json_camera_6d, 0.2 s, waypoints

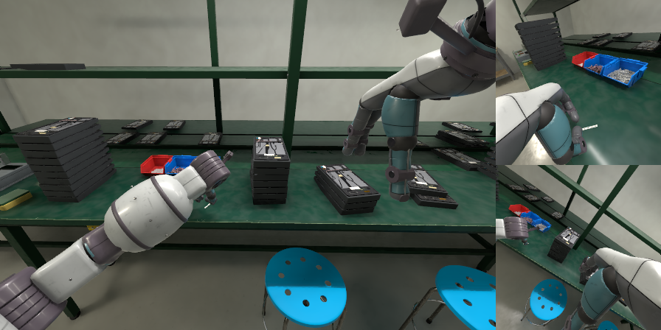R 205 -2 332, 0 88 47, 2 -47 88, 119, tips 21 -13 152, 30 130 154, 6 130 155. L -160 133 741, 17 69 71, 91 16 -37, 2, tips 25 -41 132, 28 -72 133, 9 -54 91. Camera 508, 0 -88 -47
{"right": {"position": [0.205, -0.002, 0.332], "rotation": [-1.000, -0.009, 0.019, 0.021, -0.467, 0.884], "gripper": 0.119, "thumb": [0.021, -0.013, 0.152], "index": [0.030, 0.130, 0.154], "middle": [0.006, 0.130, 0.155]}, "left": {"position": [-0.160, 0.133, 0.741], "rotation": [0.369, -0.710, 0.600, 0.914, 0.158, -0.374], "gripper": 0.002, "thumb": [0.025, -0.041, 0.132], "index": [0.028, -0.072, 0.133], "middle": [0.009, -0.054, 0.091]}}

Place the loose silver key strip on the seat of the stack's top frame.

{"right": {"position": [0.205, -0.002, 0.332], "rotation": [-1.000, -0.010, 0.020, 0.022, -0.467, 0.884], "gripper": 0.119, "thumb": [0.021, -0.013, 0.152], "index": [0.030, 0.130, 0.154], "middle": [0.006, 0.130, 0.155]}, "left": {"position": [-0.160, 0.133, 0.741], "rotation": [0.370, -0.710, 0.599, 0.913, 0.159, -0.375], "gripper": 0.008, "thumb": [0.024, -0.038, 0.133], "index": [0.026, -0.078, 0.135], "middle": [0.008, -0.054, 0.094]}}
